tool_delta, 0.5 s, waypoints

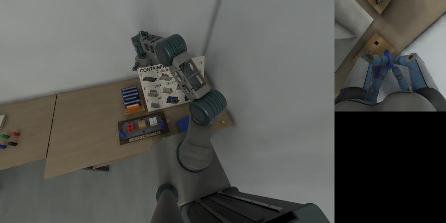R -165 678 707, -6 98 20, -26 -21 94, 24, tips 0 -22 157, 21 0 157, 0 22 157, -21 0 157. Base. Head -17 62. Camera 785, 0 88 47, 100 0 0

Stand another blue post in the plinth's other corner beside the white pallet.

R500500501500500500490t500505500i496500500m500495500r505500500 B500500500
